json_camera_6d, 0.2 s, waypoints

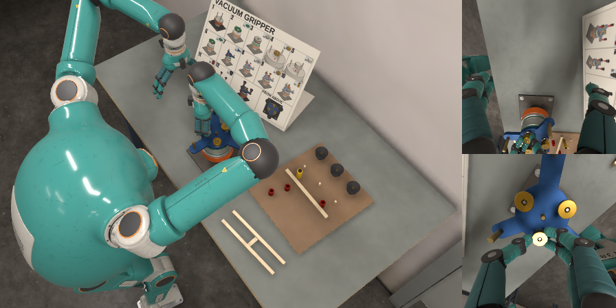R -76 -84 1370, 0 51 86, -21 84 -50, 17, tips 0 -18 145, 12 16 146, -12 15 147. L -163 -230 1439, -1 51 86, 82 -49 30, 126, tips 0 84 140, 12 -83 141, -12 -83 141. Base. Camera 1284, 0 -51 -86
{"right": {"position": [-0.076, -0.084, 1.370], "rotation": [0.978, 0.180, -0.108, -0.210, 0.839, -0.502], "gripper": 0.017, "thumb": [0.000, -0.018, 0.145], "index": [0.012, 0.016, 0.146], "middle": [-0.012, 0.015, 0.147]}, "left": {"position": [-0.163, -0.230, 1.439], "rotation": [-0.574, -0.704, 0.418, 0.819, -0.491, 0.298], "gripper": 0.126, "thumb": [0.000, 0.084, 0.140], "index": [0.012, -0.083, 0.141], "middle": [-0.012, -0.083, 0.141]}, "base": [0.000, 0.000, 0.000]}

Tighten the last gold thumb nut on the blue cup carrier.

{"right": {"position": [-0.075, -0.084, 1.370], "rotation": [0.776, 0.543, -0.322, -0.631, 0.666, -0.398], "gripper": 0.002, "thumb": [0.000, -0.006, 0.140], "index": [0.012, 0.005, 0.142], "middle": [-0.012, 0.004, 0.142]}, "left": {"position": [-0.163, -0.230, 1.439], "rotation": [-0.574, -0.704, 0.418, 0.819, -0.491, 0.297], "gripper": 0.126, "thumb": [0.000, 0.084, 0.141], "index": [0.012, -0.082, 0.142], "middle": [-0.012, -0.083, 0.142]}, "base": [0.000, 0.000, 0.000]}
